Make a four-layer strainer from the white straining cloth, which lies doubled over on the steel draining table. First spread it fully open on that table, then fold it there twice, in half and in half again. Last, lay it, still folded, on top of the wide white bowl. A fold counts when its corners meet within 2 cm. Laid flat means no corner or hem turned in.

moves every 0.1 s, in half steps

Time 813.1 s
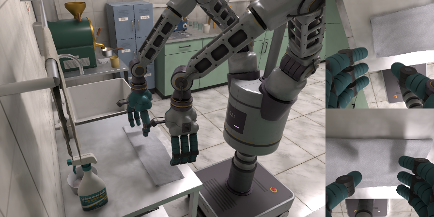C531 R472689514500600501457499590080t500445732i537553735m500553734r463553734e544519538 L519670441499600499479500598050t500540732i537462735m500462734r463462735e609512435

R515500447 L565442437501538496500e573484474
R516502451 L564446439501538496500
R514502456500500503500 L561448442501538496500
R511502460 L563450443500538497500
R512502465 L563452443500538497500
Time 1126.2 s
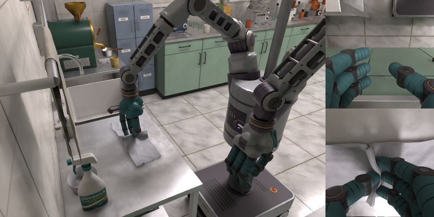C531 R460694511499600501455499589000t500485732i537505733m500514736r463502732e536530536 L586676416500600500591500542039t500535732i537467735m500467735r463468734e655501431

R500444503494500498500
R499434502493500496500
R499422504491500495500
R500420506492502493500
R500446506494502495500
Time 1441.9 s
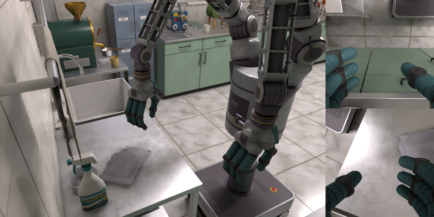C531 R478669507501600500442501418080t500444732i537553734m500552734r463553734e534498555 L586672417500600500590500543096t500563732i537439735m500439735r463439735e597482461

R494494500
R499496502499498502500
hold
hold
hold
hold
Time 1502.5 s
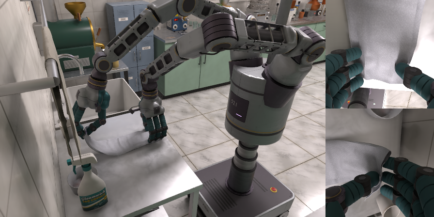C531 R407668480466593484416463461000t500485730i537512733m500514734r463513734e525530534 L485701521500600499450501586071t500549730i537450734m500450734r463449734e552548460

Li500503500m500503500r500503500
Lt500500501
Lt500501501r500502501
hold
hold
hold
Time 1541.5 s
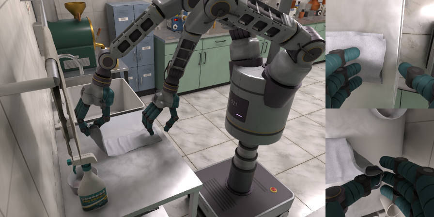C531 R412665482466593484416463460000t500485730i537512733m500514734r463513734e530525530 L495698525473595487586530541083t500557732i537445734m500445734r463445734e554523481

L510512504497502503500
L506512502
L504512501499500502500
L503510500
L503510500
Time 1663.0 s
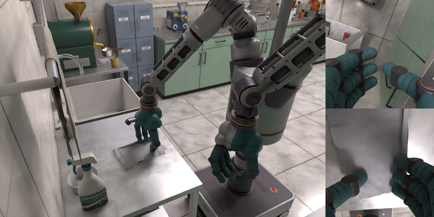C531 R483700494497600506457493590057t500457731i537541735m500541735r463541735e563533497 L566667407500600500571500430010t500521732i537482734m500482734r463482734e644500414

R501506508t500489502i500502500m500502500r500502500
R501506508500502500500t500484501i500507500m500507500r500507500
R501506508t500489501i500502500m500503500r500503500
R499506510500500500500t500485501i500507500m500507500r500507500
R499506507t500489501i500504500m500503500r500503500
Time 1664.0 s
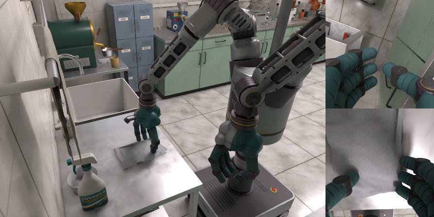C531 R482700496498600503457497590088t500439732i537554734m500554735r463551734e559531501 L566667407500600500571500430010t500521732i537482734m500482734r463482734e645500414

Rt500503500i500496500m500496500r500498500
Rt500507500i500495500m500494500r500497500
hold
Rt500506500i500497500m500496500r500498500
Ri500497500r500498500
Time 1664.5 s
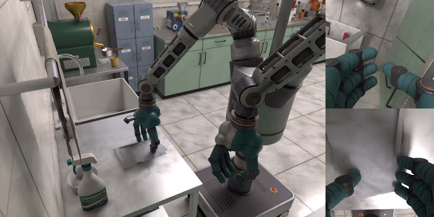C531 R482700496499600502457497590077t500444731i537549735m500549735r463548734e559531501 L566667407500600500571500430010t500521732i537482734m500482734r463482734e645500414

Rr500498500
Rt500502500m500498500
R502504504
Rt500501501
hold
R500502506
R500498506
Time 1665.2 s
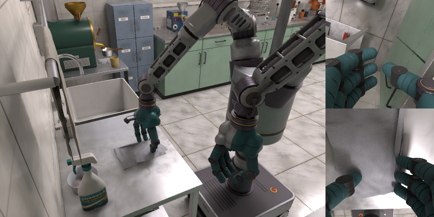C531 R482700496499600503457497590074t500444732i537547735m500547735r463546734e559531501 L566667407500600500571500430010t500521732i537482734m500482734r463482734e645500414

R500494506r500499501
R502490504
R503484503
R502476501i500499500m500499500r500499500
R502470501
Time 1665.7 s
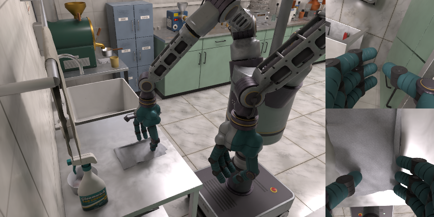C531 R482697496498600504457496590073t500445732i537547735m500546735r463545735e561530500 L566667407500600500571500430010t500521732i537482734m500482734r463482734e645499414

R500464503t500499500i500506500m500507500r500508500
R500460503
R500466503
R500482503
hold
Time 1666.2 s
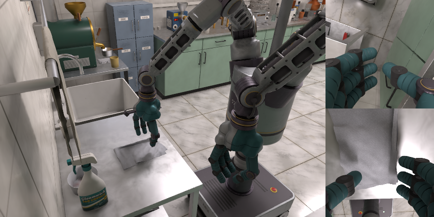C531 R482690496498600504457495590080t500445732i537553734m500553735r463553735e563525501 L566667407500600500571500430010t500521732i537482734m500482734r463482734e645499414

R502498501
Re502514491
hold
hold
hold
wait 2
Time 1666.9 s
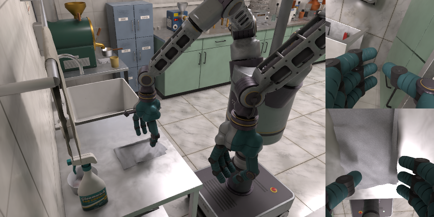C531 R482690496498600504457495590080t500445732i537553734m500553735r463553735e564525501 L566667407500600500571500430010t500521732i537482734m500482734r463482734e645499414

R500496506
hold
hold
hold
R473504482t500506500i500494500m500494500r500494500
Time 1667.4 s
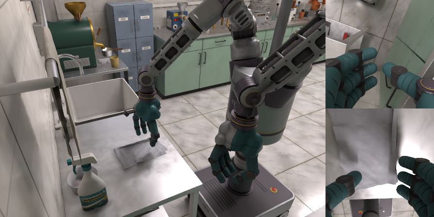C531 R481690496498600504457495590080t500445732i537553734m500553735r463553735e564525501 L566667407500600500571500430010t500521732i537482734m500482734r463482734e645499414

R448512463502500501500t500512500i500489500m500489500r500488500
R437518453504500501500t500512500i500488500m500488500r500488500
R443518459t500513500i500488500m500488500r500487500
R452514464500500503500t500513500i500488500m500488500r500487500
R460512473499500504500t500513500i500488500m500488500r500487500
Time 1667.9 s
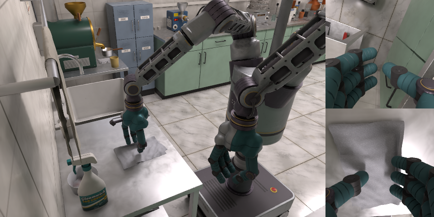C531 R467695485498600508458492590045t500462732i537535735m500535735r463534735e557541498 L565667407500600500571500430010t500521732i537482734m500482734r463482734e644499414

R473512479499500504500t500507500i500494500m500494500r500499500
R484512488500500506500t500504499r500498500
R491512495t500503500i500498500m500498500r500497500
R498510499t500502500i500499500m500499500r500498500
R500510503500500503500t500504499i500498499m500498499r500498499
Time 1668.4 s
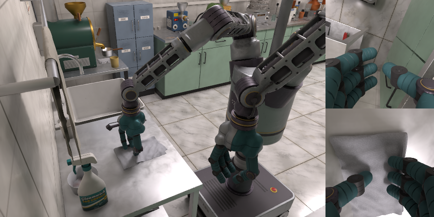C531 R463699483496600509458490590033t500469732i537530734m500530735r463529735e555547497 L566667407500600500571500430010t500521732i537482734m500482734r463482734e645499414

R502508504t500502500i500496500m500496500r500497500e506526490
R503508503502500501500t500502499i500499500m500499500r500498499e508524491
R502506501t500501500m500499500r500498500e501520496
R502506504502500501500e497518497
R500504506t500502500i500498500m500498500r500498500e498514499
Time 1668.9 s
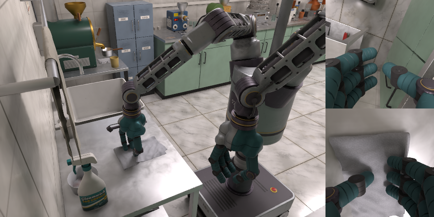C531 R463700482496599510458489590027t500473731i537528734m500527734r463527734e557550496 L566667407500600500571500430010t500521732i537482734m500482734r463482734e645499414

R500504506502500501500t500504499i500497499m500497499r500497499e498512499
hold
Ri500498499
Rt500501500
hold
R501500508500500500500i500499500
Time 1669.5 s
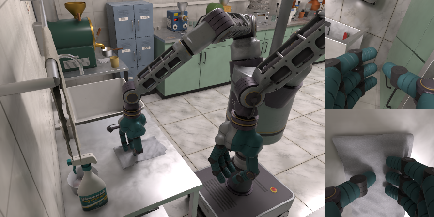C531 R463700482495599510458489590020t500477729i537525733m500525733r463524733e557550496 L566667407500600500571500430010t500521732i537482734m500482734r463482734e644499414

R499502510498500499500t500497502i500500501m500500501r500501501
R498502511496500499500t500492502i500504501m500504501r500504501
R498502511t500490502i500505501m500505501r500505501
R498502511498500499500t500489502i500505500m500505500r500505500
R498502509498500499500t500488502i500504500m500505500r500505500
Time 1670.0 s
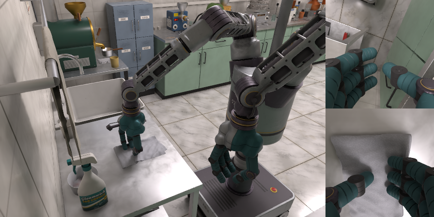C531 R463700484496600507458492590031t500471730i537530734m500530734r463529734e555548498 L566667407500600500571500430010t500521732i537482734m500482734r463482734e645499414

R498502509498500499500t500488503i500504500r500504500
R499502510t500487502i500504500m500504500r500505500
R499504510t500487502i500505500m500504500r500505500
R501504508498500499500t500486502i500504500m500504500r500505500
R501504508t500487502i500505500m500505500r500504500
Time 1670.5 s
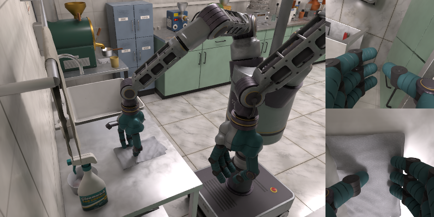C531 R462700485497600505457494590048t500459731i537536734m500536734r463536734e553546499 L566667407500600500571500430010t500521732i537482734m500482734r463482734e645499414

R499506510t500488502i500504500m500504500r500504500
R501506508498500499500t500487502i500505500m500505500r500505500
R501506508m500504500
R499506510498500499500t500488501i500505500m500505500r500505500
R501506508498502499500i500505500r500504500
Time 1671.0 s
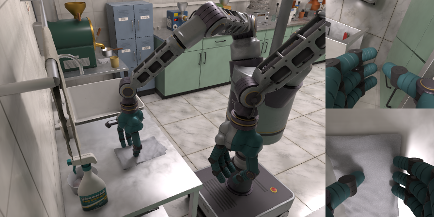C531 R461700487498600502457497590064t500450732i537541734m500542734r463541734e550545502 L566667407500600500571500430010t500521732i537482734m500482734r463482734e644499414

R499506510t500489501i500508500m500505500r500507500
R501506508500500500500i500505500r500508501
R501506508t500491501i500504500m500505500r500512501
R501506508r500509501
R499504507t500493500m500501500r500501500
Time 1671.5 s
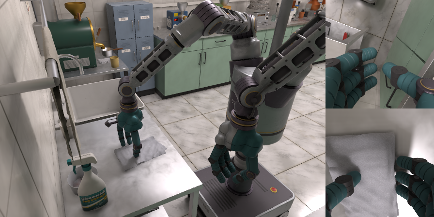C531 R461700488499600501457499591078t500443732i537548734m500548734r463552735e548544503 L566667407500600500571500430010t500521732i537482734m500482734r463482734e645499414

R500504506503500500500t500502500i500498500m500497500r500496500
Rt500508499i500497500m500496500r500493500
Rt500510499i500496500m500496500
Rr500497499
Ri500498500m500497500r500497500
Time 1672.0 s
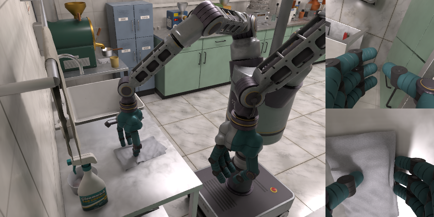C531 R461701488499600501457499590066t500449731i537545734m500544734r463545734e547544504 L566667407500600500571500430010t500521732i537482734m500482734r463482734e645499414

Ri500498500
hold
R500500506t500501501
R500496506
R500494506t500500501
R500490506
R502486504m500499500
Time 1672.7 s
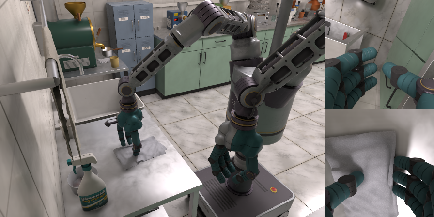C531 R461700489499600502457498590064t500450732i537543734m500542734r463543735e548544503 L566667407500600500571500430010t500521732i537482734m500482734r463482734e645499414

R500476503
R500470503
R500460503t500498500i500506500m500508500r500506500
R503456503
R502462501
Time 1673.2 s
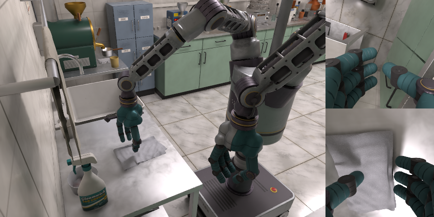C531 R461692489499600502458498591070t500449732i537547734m500547734r463547735e550538504 L566667407500600500571500430010t500521732i537482734m500482734r463482734e645499414

Rm500502500e503506497
hold
R500500503
R500496503t500501500r500499500
R522492508500498500500t500506500i500494500m500494500r500494500 L509498505500492500500
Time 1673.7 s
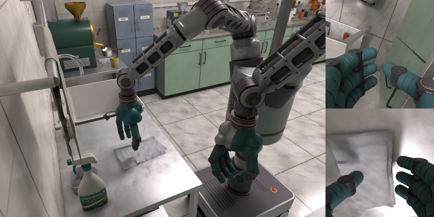C531 R461690488499600502457498590072t500448732i537549734m500549734r463549735e551538503 L566667407500600500571500430010t500521732i537482734m500482734r463482734e645499414

R554486517500496500500t500512500i500489500m500488500r500488500 L519500506500478500500
R575480523499494502500t500512500i500488500m500488500r500488500 L526502507500468500500
R581476525500494500500t500512500i500488500m500488500r500488500e544450495 L526502507499466502500
R581478525500494497500t500512500i500488500m500488500r500489500e542458494 L525502508499466502500
R578482523501494496500t500502500i500499500m500499500r500499500 L522502508500468500500
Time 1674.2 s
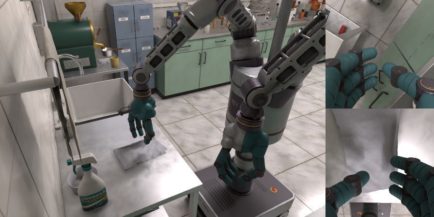C531 R478686493498600500453499588041t500464732i537533734m500533735r463533735e561523503 L571668408499600500587501451010t500521732i537482734m500482734r463482734e645497416

R578482523503492497500t500505499i500498500m500498500r500497500 L523502507501468498500
R580482524503492497500t500504500i500497500m500497500r500497500 L523504507500468500500
R580480524501494496500t500503500i500498500m500497500r500497500 L526504507500466500500
R578480526501494496500t500504499i500497499m500497499r500497499 L528502508500466500500
R578480526503494497500t500499500i500500501m500499500r500499500 L526502507498468499500
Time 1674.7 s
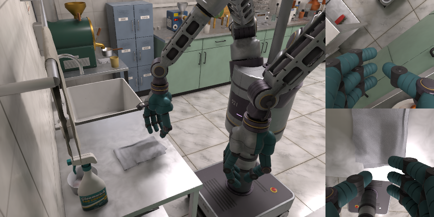C531 R498682499498600500447499585032t500469732i537530734m500529734r463529735e571509507 L577670409499600500598501480010t500521732i537482734m500482734r463482734e646494419

R580482524503494497500t500502500i500499500m500499500r500498500e541470504 L525502508498468499500
R578482523501494496500t500500501i500499501r500499501e540470506 L525504508500468500500
R578482523501494496500t500501500i500499500r500499500 L526502507500468500500
R559484517500494497500t500504499i500497499m500498500r500498499 L519500506500476500500
R531492511t500501500i500499500m500499500r500500499 L509498505
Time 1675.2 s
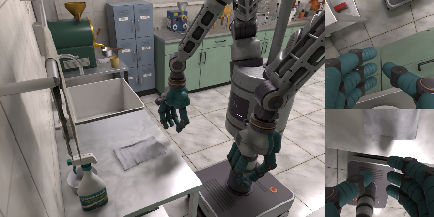C531 R518678504498600499442499582030t500470732i537529735m500528734r463527735e580498511 L583672410499600500600501508010t500521732i537482734m500482734r463482734e646492421

R503498505503500497500t500499500r500501500
hold
R499498502
hold
L483494507500508500500
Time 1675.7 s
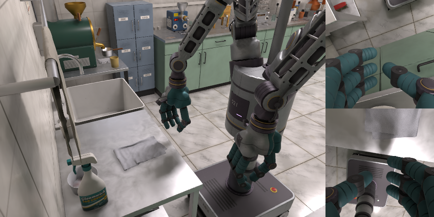C531 R518678504499600501442499582030t500469732i537528735m500527734r463528734e581498510 L583672410500600500600500509010t500521732i537482734m500482734r463482734e646492421

L455496512498524499500e476524482
L434496515497534497500
L427498516497536497500
L427496516498538499500
L430496519498538499500
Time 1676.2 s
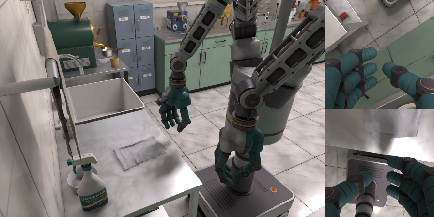C531 R518678504499600501442499582030t500469732i537528735m500527734r463528734e581498510 L568672413501600499598499481010t500521732i537482734m500482734r463482734e637497417

L433496519497536500500
L430496519497536500500
L430496519497536500500
L431496522497536500500
L432496523497536500500e457534489
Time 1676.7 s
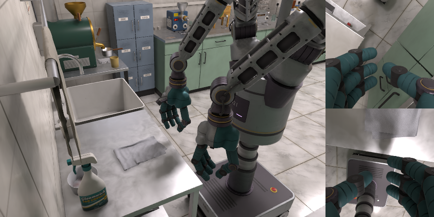C531 R519678505499600501442499582030t500469732i537528735m500527734r463528734e581498511 L550672418503600497586496449010t500521732i537482734m500482734r463482734e626504416

L432496523497536500500
L432496523497536500500
L432498523497536500500
L432496526497536500500
L432496526499536502500
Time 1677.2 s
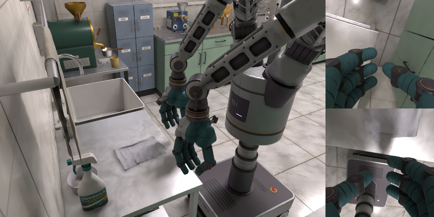C531 R519678505499600501442499582030t500469732i537528735m500527734r463528734e581498510 L531672424503600495564494423010t500521732i537482734m500482734r463482734e614512415

L435496526496536502500
L435496526496536502500
L434496530497538500500e458536503
L435496529497538500500
L435498529497536500500
